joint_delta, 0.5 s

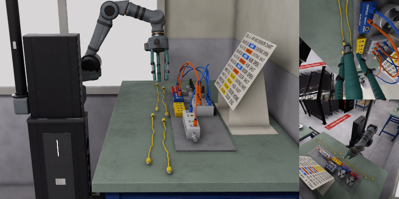R joints 53 36 16 94 -47 83 -140, 47 -479 1008, -37 -4 -93, 54 -82 -18, 51. Torso joints 683. Base. Camera -1739 -400 1444, 96 -1 -29, -2 -100 -1

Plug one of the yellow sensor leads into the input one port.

R518440599446357580398500 B500500500
